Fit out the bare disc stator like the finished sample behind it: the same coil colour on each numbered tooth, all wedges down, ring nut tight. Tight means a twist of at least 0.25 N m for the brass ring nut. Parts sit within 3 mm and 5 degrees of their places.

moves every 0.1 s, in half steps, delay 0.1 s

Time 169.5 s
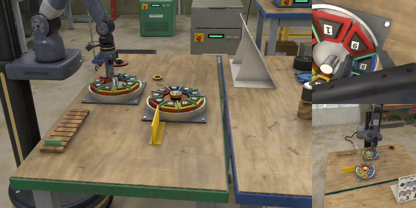C526 R440647636500600500463500593063e412509646

R497490499
R498484501
R498478494
R492472469500494500500
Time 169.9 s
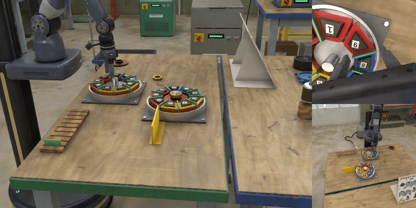C526 R439644636500600500463500593070e408507646

R484468440500486500500
R476478410500480500500
R472492393500476500500
R468500384498474501500
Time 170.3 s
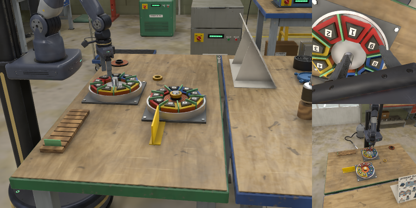C526 R436639621500600500452500588070e402505638

R470502383498474501500
R469500381498474501500
R470500383498474501500
R470502383498474501500
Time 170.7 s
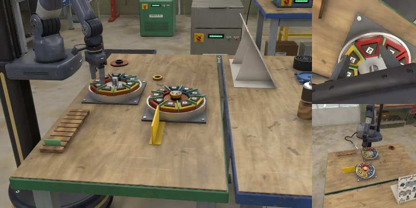C526 R429639595501600500436500577070e398508625

R469504381498474501500
R469502381498474501500
R470502385499474503500
R469504381499474503500
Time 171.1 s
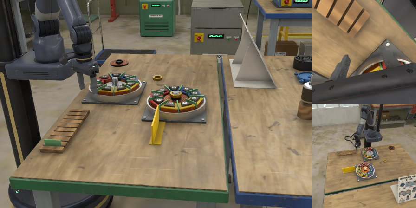C526 R423639570501600500422500563070e395514611

R470506383498474501500
R470506385498474501500
R470506385498474501500
R470508383498476501500
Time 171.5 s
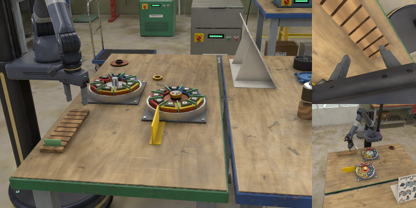C526 R416641544500600500411500546070e392524598

R470508385498476501500
R472510384500474500500
R472510384500474500500
R473510397498478501500
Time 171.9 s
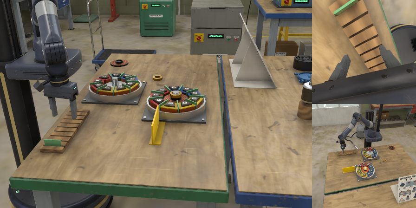C526 R410643518500600501404500528070e389540584

R477508412497480499500
R485506437497486499500
R489504457498490501500
R494500479
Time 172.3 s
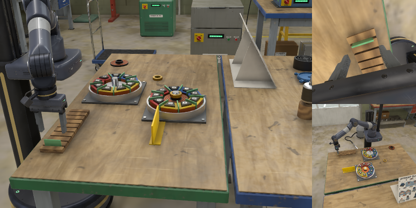C526 R405645501500600501401500515070e387554576

hold
hold
R501498502
R501500502
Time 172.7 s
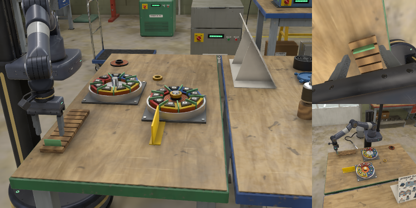C526 R405645499500600500401500514070e387555576

R501512502
R501524502
R503530501
R501530502
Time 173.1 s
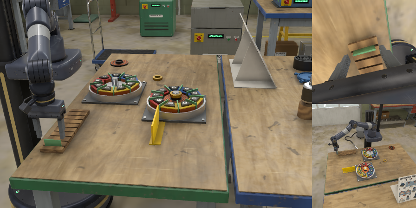C526 R405649499500600500401500514070e387558575

R499522503
R499510503
R501502502
R501500502
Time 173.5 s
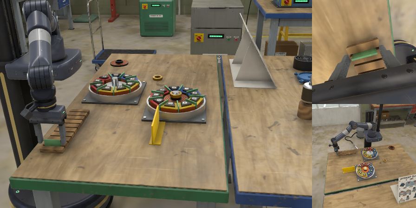C526 R405653499500600500401500514070e388559575

R501498502500500500479
R499498503
R499500503
hold
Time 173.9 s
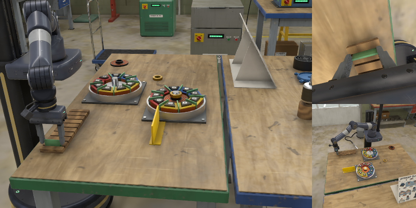C526 R405653499500600500401500514057e388560574

hold
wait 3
R501490502
R501480502
R498464501
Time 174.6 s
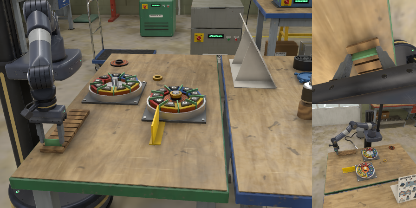C526 R405651499500600500401500514057e388559575

R500454506
R505454535500502500500
R512464566500504500500
R518472596500508500500
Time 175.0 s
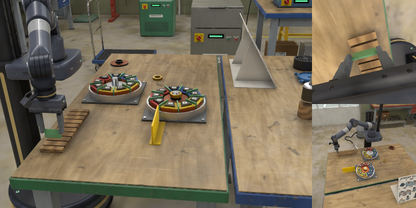C526 R406643506500600500401500516057e388546580

R521480615500510500500
R522484623500510500500
R520488624502508499500
R520490624502508499500
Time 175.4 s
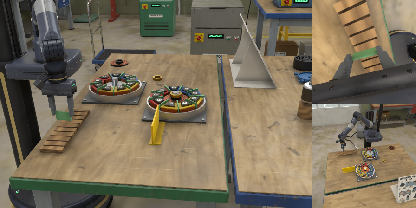C526 R411639531500600499403500523057e390527594

R521490621502510499500
R521490621502510499500
R521492621502510499500
R523494625500510500500
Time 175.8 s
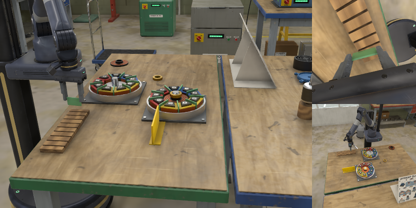C526 R416637558500600499405500530057e392515608

R522494618500508500500
R521494621502508499500
R520494619502510499500
R522496618502510499500
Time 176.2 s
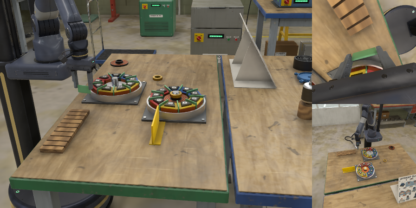C526 R420636584500600499407500537057e393507623

R524498622502510499500
R522498623502510499500
R520498619502508499500
R520500606502508499500
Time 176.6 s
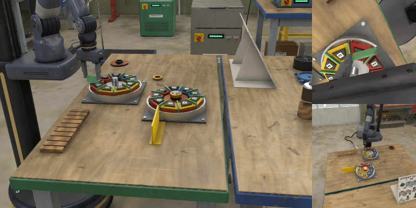C526 R425636610500600499410500543057e394503636

R518502592502508499500
R515506568
R510510546502502499500
R505508522502502499500
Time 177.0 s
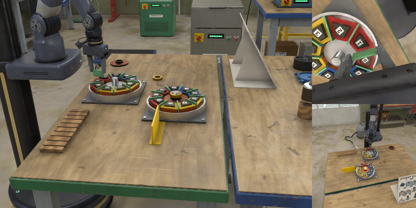C526 R428637626500600499412500547057e397502643

hold
hold
R501506497
R503514497
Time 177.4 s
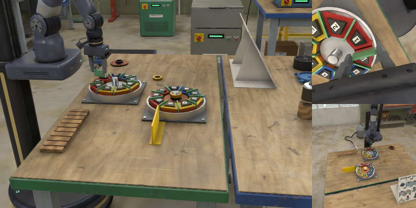C526 R428638627500600500412500547057e398502643

R501520497
R499522498
R498524501
R500524500
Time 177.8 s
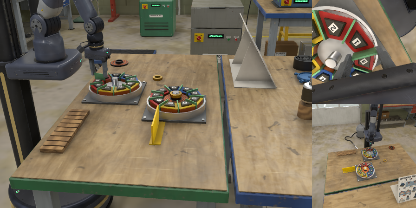C526 R429643626500600500412500547057e403505640

R500522500
R500516500
R500508500
hold
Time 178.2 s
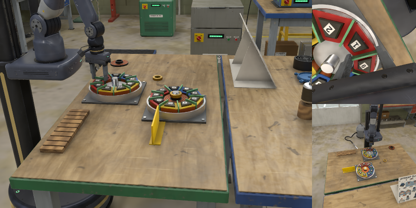C526 R429647626500600500412500547057e407507638

hold
R498500501500500500515
R498498501500500500513
R499494498
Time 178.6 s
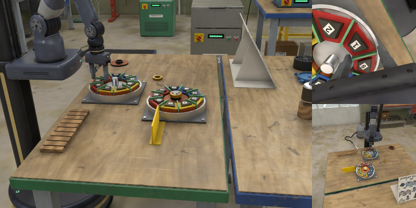C526 R429647626500600500412500547070e407507639

R499490498
R500482500
R500478506500498500486
R504476535500486500500
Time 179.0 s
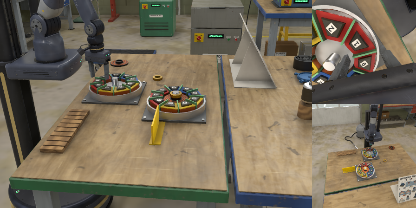C526 R429643627500600500412500547061e403505640

R509478570500472500500
R514486602500460500500
R515496621500450500500
R517504627502448499500
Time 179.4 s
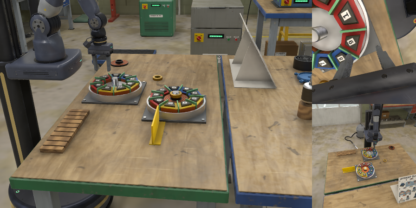C526 R432640647500600499402500520056e402503653

R518506629503448501500
R518508629503448501500
R519510631502448499500
R517514627502450499500
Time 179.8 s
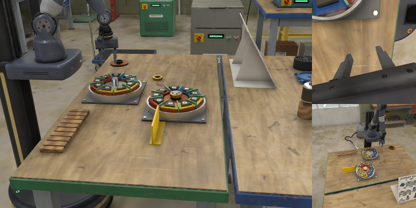C526 R436642675500600499402500481056e405505669

R517516627503448501500
R517518627503448501500
R517520627503450501500
R517520616502454499500
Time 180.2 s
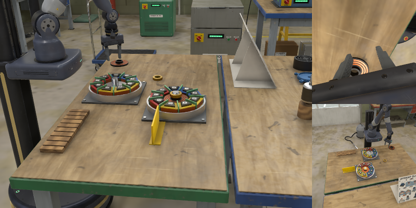C526 R439646702500600499416499446056e409510685

R515520600502458499500
R509516576503468501500
R508510551503480501500
R503504524502490499500
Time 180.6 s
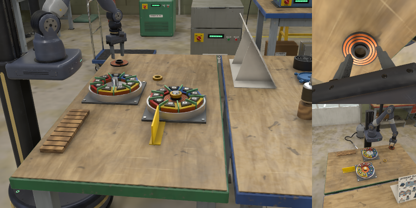C526 R442649720500600499431499428056e410516696

hold
hold
hold
R502510499
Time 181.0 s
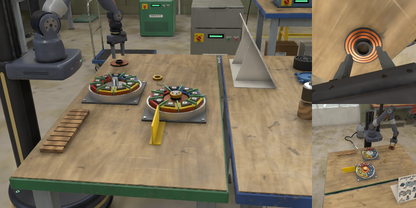C526 R442650721500600500432500426056e410516696

R504522498
R502528499
R499528498
R499520498
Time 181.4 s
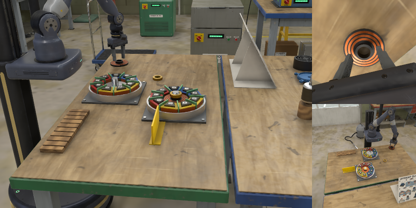C526 R442655721500600500432500427056e414520699

R499512498
hold
hold
R499498498500498500477
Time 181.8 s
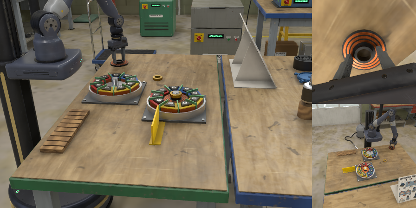C526 R443657721500600500432500427056e415521700

R499500498
hold
hold
hold
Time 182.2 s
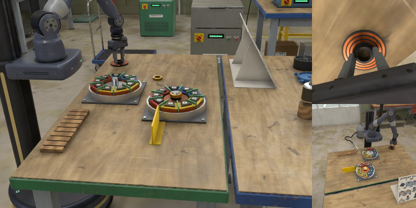C526 R443657721500600500433500426041e415521700

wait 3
R499492498
R500482494
R500470468500488500500
R501460435500474500500
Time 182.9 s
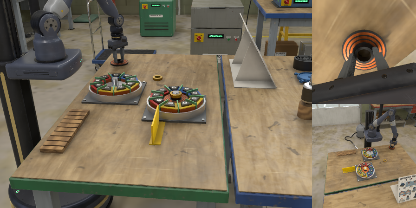C526 R443655720500600500434500425041e413518697

R502462404500464500500
R505466384500456500500
R504470377500452500500
R503472376498450501500
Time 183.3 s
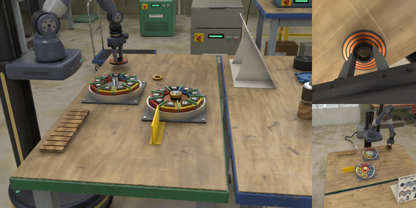C526 R444647698500600501458501409041e412511680

R504476377497450499500
R503476376497452499500
R505476375497452499500
R503476376498452501500
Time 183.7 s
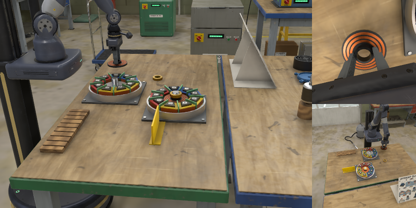C526 R445642671500600501494501400041e409506664

R504478373498450501500
R505482375496450500500
R506484372496450500500
R506486377498452501500
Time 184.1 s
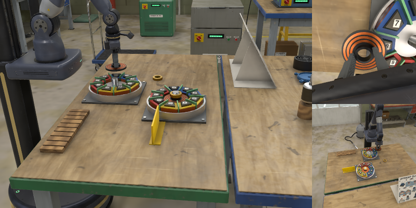C526 R446638644500600501531500405041e406505650

R505492384498454501500
R503498402498460501500
R502500426498470501500
R503502449498480501500
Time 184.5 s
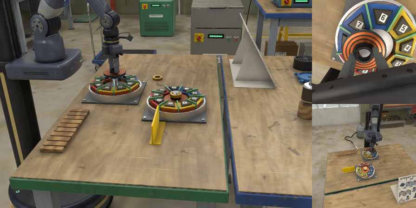C526 R447636621500600501560501420041e406507640

R502502473
hold
R500498500499500498500
hold
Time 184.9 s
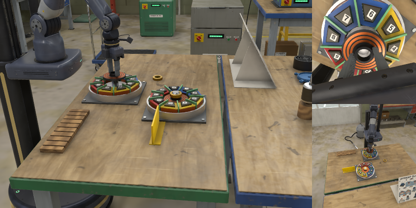C526 R447637616500600500564500424041e406507638

hold
R499500503
R500502504
R499508503
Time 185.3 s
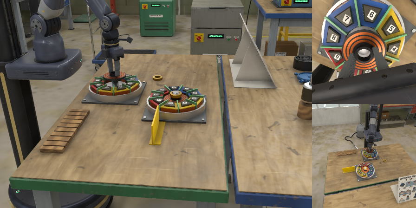C526 R447637617500600500565500424041e406507638

R498518501
R498532501
R500540500
R500538500
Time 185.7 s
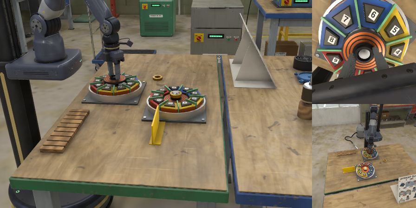C526 R447644617500600500565500424041e411511636

R500530500
R498516501
hold
hold
